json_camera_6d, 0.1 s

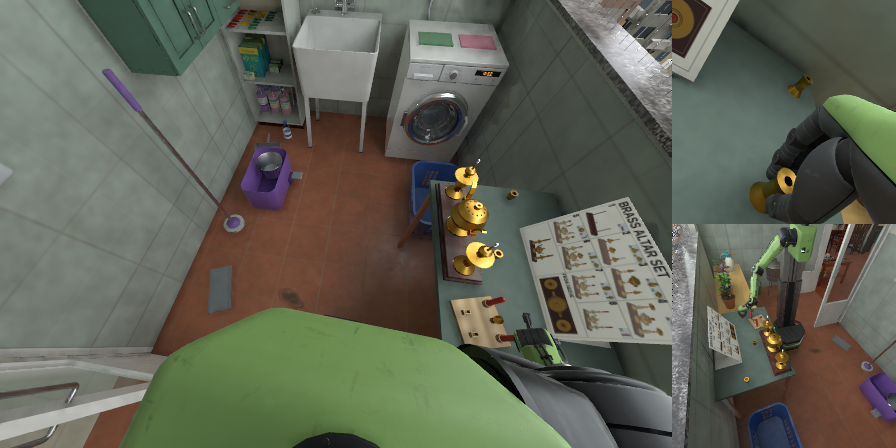R 608 445 691, 5 61 79, 88 35 -32, 10, tips 14 31 124, 25 56 126, 7 56 125, -10 40 64. Base. Camera 888, 0 -48 -88
{"arm": {"position": [0.608, 0.445, 0.691], "rotation": [0.471, -0.710, 0.524, 0.881, 0.347, -0.323], "gripper": 0.010, "thumb": [0.014, 0.031, 0.124], "index": [0.025, 0.056, 0.126], "middle": [0.007, 0.056, 0.125], "ring": [-0.010, 0.040, 0.064]}, "base": [0.000, 0.000, 0.000]}

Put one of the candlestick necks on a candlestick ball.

{"arm": {"position": [0.608, 0.443, 0.688], "rotation": [0.456, -0.717, 0.528, 0.889, 0.333, -0.315], "gripper": 0.000, "thumb": [0.016, 0.042, 0.121], "index": [0.023, 0.050, 0.123], "middle": [0.005, 0.051, 0.123], "ring": [-0.010, 0.040, 0.061]}, "base": [0.000, 0.000, 0.000]}
